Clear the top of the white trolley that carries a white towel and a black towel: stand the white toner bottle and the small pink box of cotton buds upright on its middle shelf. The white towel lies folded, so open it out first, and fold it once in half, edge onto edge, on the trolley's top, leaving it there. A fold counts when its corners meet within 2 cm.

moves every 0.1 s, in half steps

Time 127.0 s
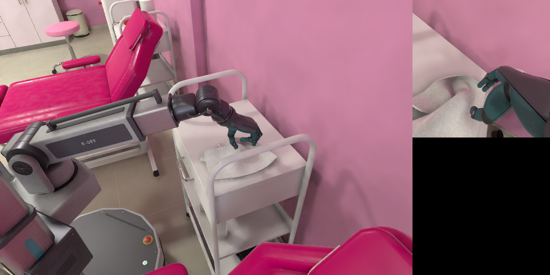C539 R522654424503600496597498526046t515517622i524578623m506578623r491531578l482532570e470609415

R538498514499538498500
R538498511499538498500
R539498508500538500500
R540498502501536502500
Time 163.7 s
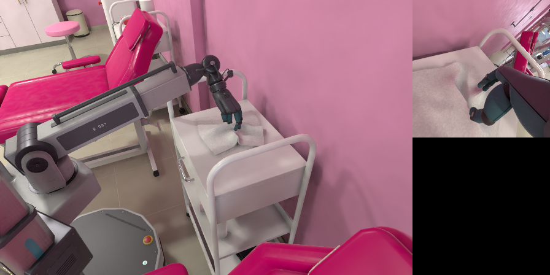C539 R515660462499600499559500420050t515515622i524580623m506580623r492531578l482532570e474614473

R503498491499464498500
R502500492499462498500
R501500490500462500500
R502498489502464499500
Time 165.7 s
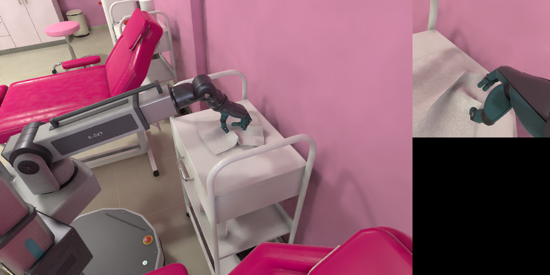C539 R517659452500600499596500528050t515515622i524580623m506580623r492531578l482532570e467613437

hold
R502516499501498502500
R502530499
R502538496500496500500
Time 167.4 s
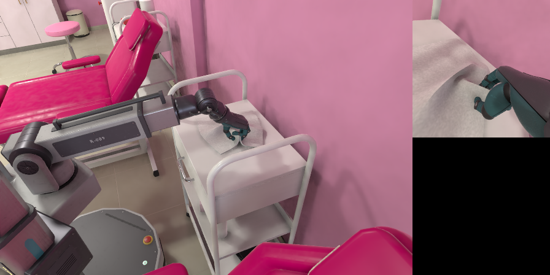C539 R517669451500600500595500531013t516538618i523567622m506565620r492530572l484531563e468622435

R499498503t500505499i500495499m500494499r500499496l500499496
Rt500505499i500495500r500499496
Rt500505499i500496500m500496500r500499496l500500498
R501500502t501505498i500496499m500496499r500500496l500501498
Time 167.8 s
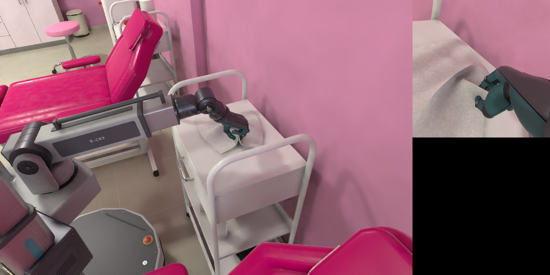C539 R517669451500600500595500531006t516541618i523563622m506561620r492528568l483530558e468621435

Rt501507498i500495499m500494499r500500496
hold
Rr500500497
Rt501508497i499495499m499493498
Rt501509497i499494499
hold
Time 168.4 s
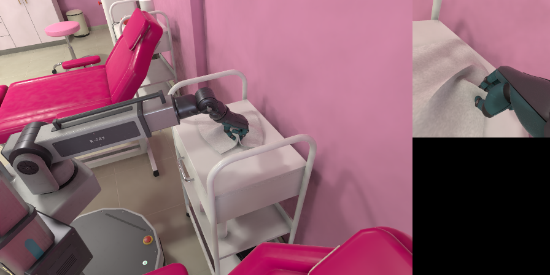C539 R517669451500600500595501531005t516541619i523561622m506560622r492528564l483531556e468621435

Rm500493497
Rt501510496i499493498m500492497
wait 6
R499478506496500498500
R498456508492502498500
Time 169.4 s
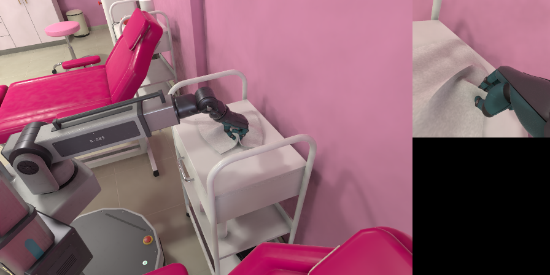C539 R517667451500600499595500531004t516541619i523561622m506560622r492528564l483531556e467620435

R497442509489502498500
R497436509485504495500
R493426512480508494500
R490420511475510495500
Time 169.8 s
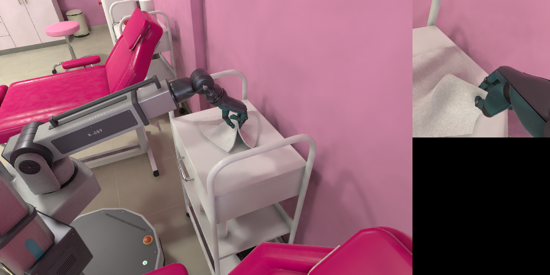C539 R516653452503599488596501527004t516541619i523561622m507560622r492528564l483531556e465608442

R489418512472510494500
R489418512470512494500
R488420510468514495500
R490420507468514495500
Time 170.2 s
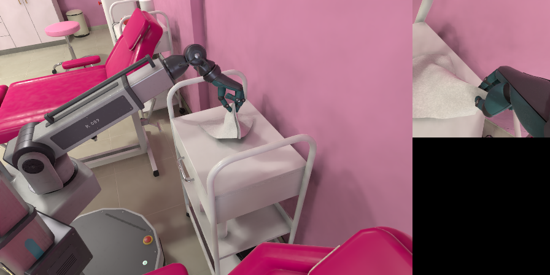C539 R514636453505594467598501518004t515541619i523561622m507560622r492528564l483531556e462595454

R489420502469514496500t502511496
R490420499470514498500
R489420495469516501500
R491420489469518501500
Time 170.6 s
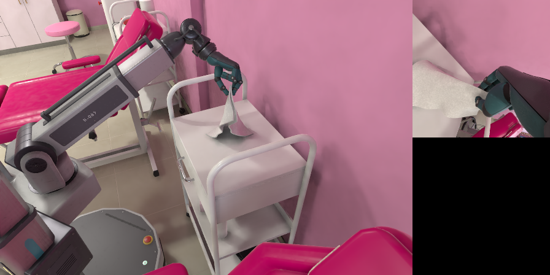C539 R511618452502585447600503507004t515541619i523561622m507560623r492528564l483531556e462583464

R491422487469518501500
R491428487472518501500
R493442490478514503500
R496460493482510502500
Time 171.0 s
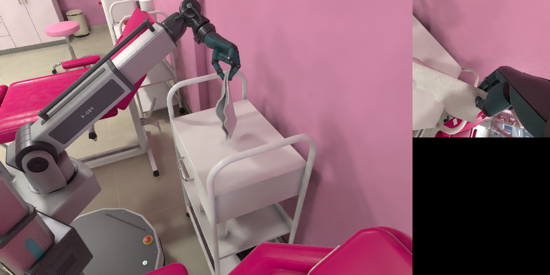C539 R509602448494574432600503495005t514540620i523560622m507560622r492528564l483531556e464573471

R499480498489506502500m499491497
R501492502
Rm499491496
Rt503512495i499493499
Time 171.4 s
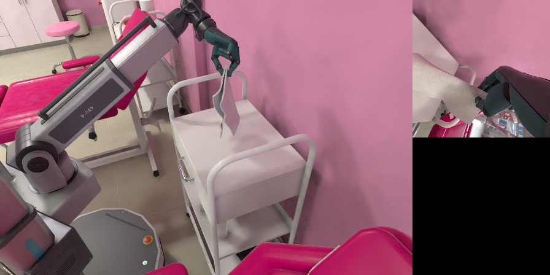C539 R509599448491570429600504492005t514540620i523560622m506559623r492528564l483531556e465571473

hold
hold
Rt503513495i499493498m500491496
Rt503514495m500490496
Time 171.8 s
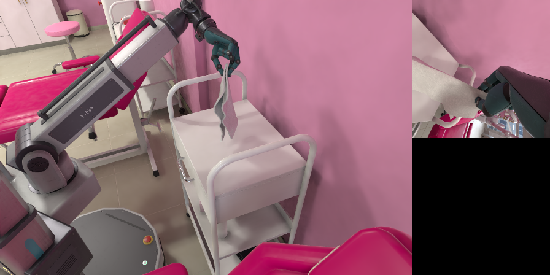C539 R509599448491570429600504492004t514540620i523559622m506559623r492528564l483531556e465571473

hold
hold
hold
hold
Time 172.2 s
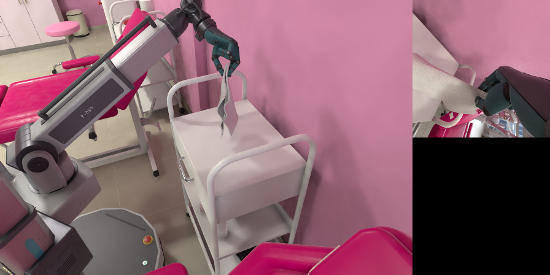C539 R509600448491570429600504492004t514540620i523560622m507560623r492528564l483531556e465571473

hold
hold
hold
hold
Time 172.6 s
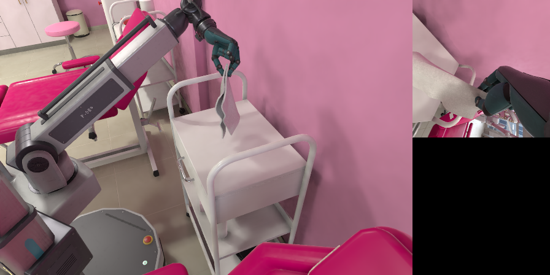C539 R509600448491570429600504492004t514540620i523560622m507560623r492528564l483531556e465571473

hold
hold
hold
hold
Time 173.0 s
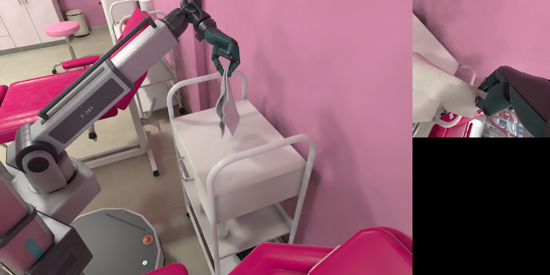C539 R509600448491570429600504492004t514540620i523560622m507560623r492528564l483531556e465571473

hold
hold
hold
hold
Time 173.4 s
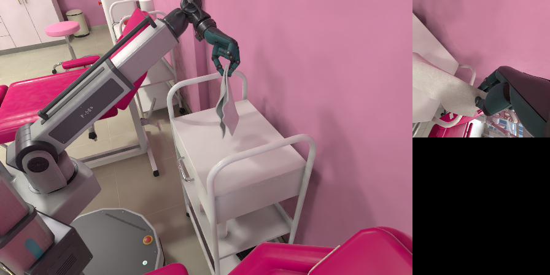C539 R509600448491570429600504492004t514540620i523560622m507560623r492528564l483531556e465571473

hold
hold
hold
hold
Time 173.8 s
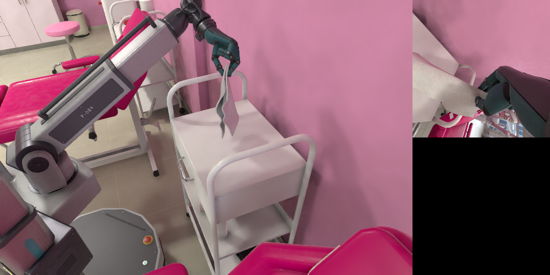C539 R509600448491570429600504492004t514540620i523560622m507560623r492528564l483531556e465571473

hold
hold
hold
hold
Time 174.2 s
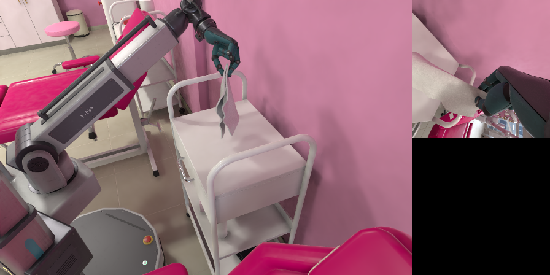C539 R509600448491570429600504492004t514540620i523560622m507560623r492528564l483531556e465571473

hold
hold
R480504513501502497500
R458506527501504494500
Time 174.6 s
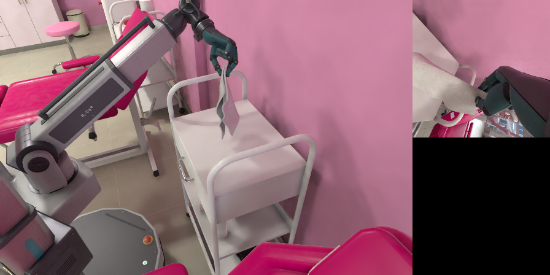C539 R506600449492571430600503491004t514540620i523560622m507560623r492528564l483531556e464572474

R439508538501506494500
R430510546501506494500
R425512549501506494500
R425512549501506494500
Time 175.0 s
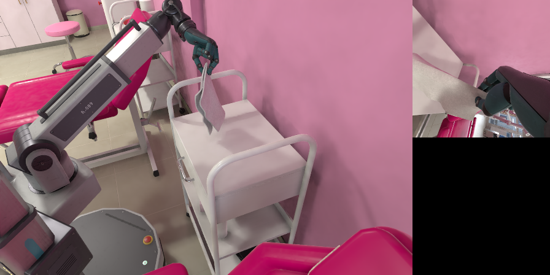C539 R491602459493572431599498487004t514540620i523560622m507560623r492528564l483531556e450575481

R424512548503508493500
R425512547504508495500
R426514548502508496500
R434520546502508496500
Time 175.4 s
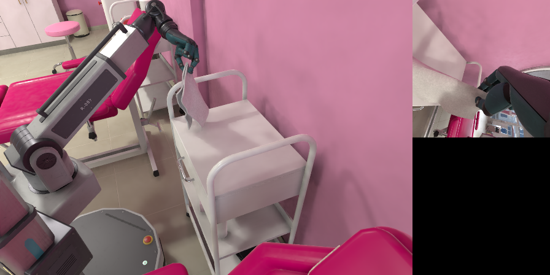C539 R477605468493573432598494483004t514540620i523560622m507560623r492528564l483531556e436578489

R476538525501512502500
R521554503501516509500
R552556488500516512500
R562548481499514513500i499493498
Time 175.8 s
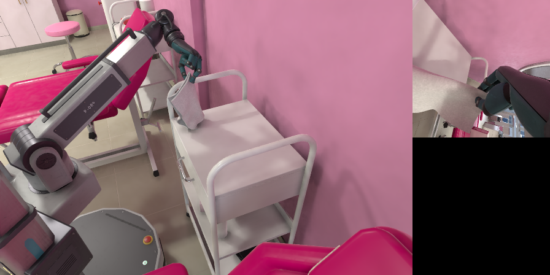C539 R479616469482573434596499472004t514540620i523560622m507559623r492528564l483531556e441585492

R570536476500512512500
R573526473501510509500
R572522472500508507500
R572524472500506507500
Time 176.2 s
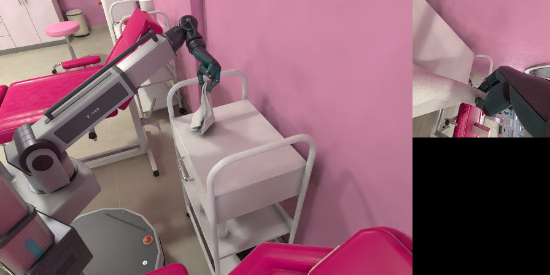C539 R494622463471571436593506465004t514540621i523559622m507559623r492528564l483531556e460589490

R570532471500506507500
R564540470502506506500
R558548469501504504500
R554552469502502503500
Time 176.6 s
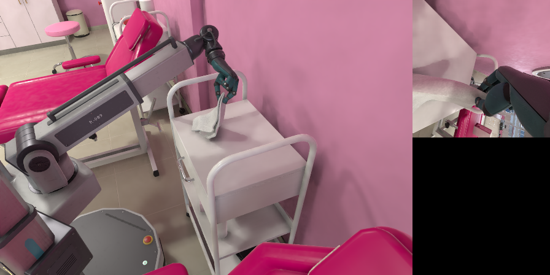C539 R506629457465570437591510461004t514540621i523559622m507559623r492528564l483531556e476595485

R552554470503502505500
R552554470503504505500
R552554470502504503500
R551554469502504503500
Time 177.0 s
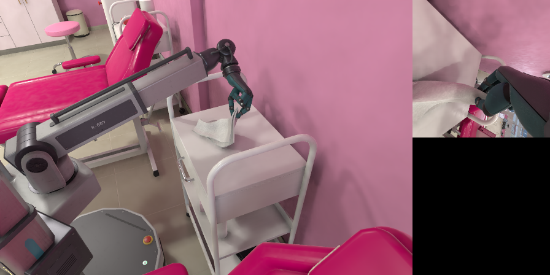C539 R518643449460569440590515458004t514539621i523559622m507559623r492528564l483531556e489604479

R551554471503502505500
R551552471503502505500
R552552470503504505500
R554552469506504506500
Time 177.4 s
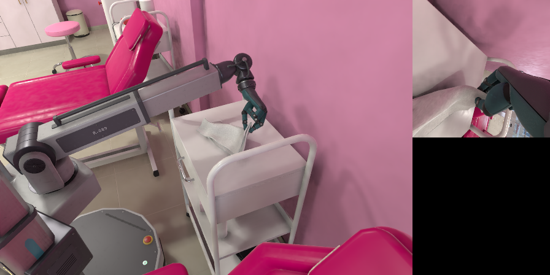C539 R529654442455569443587521456004t514539621i523559622m507559623r492528564l483531556e502613473

R552552470513504508500
R554550469518504512500
R560542468524502511500
R561534469526502507500
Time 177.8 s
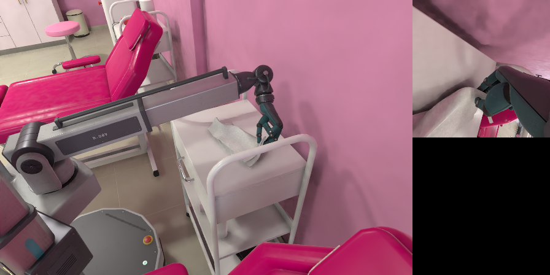C539 R541665436448572454584534458004t514539621i523559622m507559623r492528564l483531556e517618463

R553522475524500501500t503515493
R543510481519500497500
R524502489511500498500
hold
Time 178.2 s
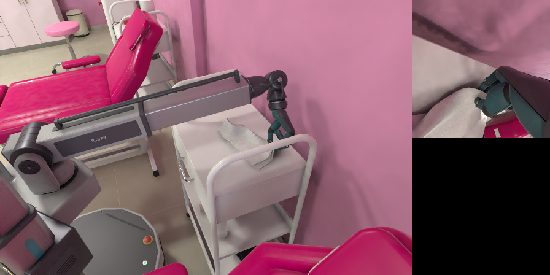C539 R549667432448577463584539462004t514539621i523559622m507559623r492528564l483531556e526618454

hold
hold
hold
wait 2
R488480510495500496500
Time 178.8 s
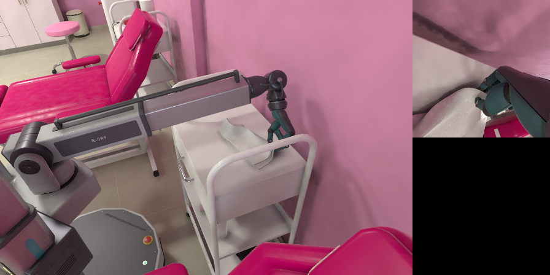C539 R549667432448577463584538462004t514539621i523559622m507559623r492528564l483531556e526618454

R475460521489498495500
R464446529484496494500
R460438531481496493500
R458436530481498493500
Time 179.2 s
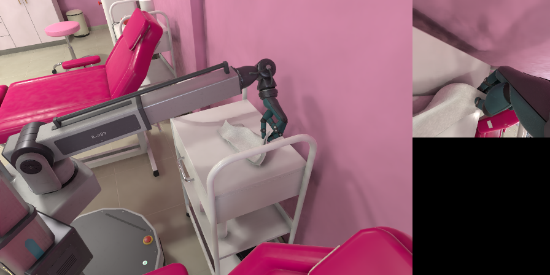C539 R542657437453575454587530460004t514539621i523559622m507558623r492528564l483531556e517611462

R456436531481498493500
R455436534484496494500
R453434534487496494500
R452436532491498494500
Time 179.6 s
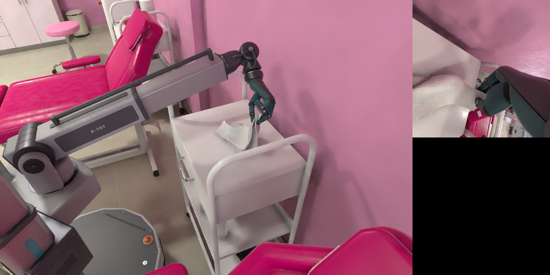C539 R534644443458572445589522460004t514539621i523559622m507558623r492528564l483531556e505602472

R447436532491498494500
R447434532493498493500
R447434535494498494500
R447436532495498496500
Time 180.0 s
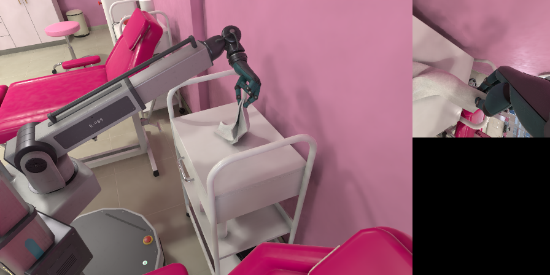C539 R522628450463571440591514460004t514539621i523559622m507559623r492528564l483531556e492592479

R447436532495496496500
R445436533494498494500
R445438533494498494500
R441442534496496493500
